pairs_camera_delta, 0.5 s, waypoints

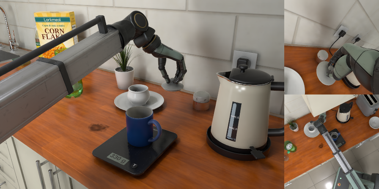R 107 -55 877, 13 90 42, 98 -18 7, 12, tips 15 32 124, 22 59 125, 4 58 126, -12 53 121. Camera 450, -2 -91 -41

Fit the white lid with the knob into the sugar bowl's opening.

position x=-108 y=-46 z=+63 rotation rx=+0.5 ry=-0.1 rz=+0.2 grip=-12 thumb thumb_x=+0 thumb_y=+12 thumb_z=-3 index index_x=-1 index_y=-7 index_z=-2 middle middle_x=+1 middle_y=-4 middle_z=-2 ring ring_x=+0 ring_y=+0 ring_z=+0
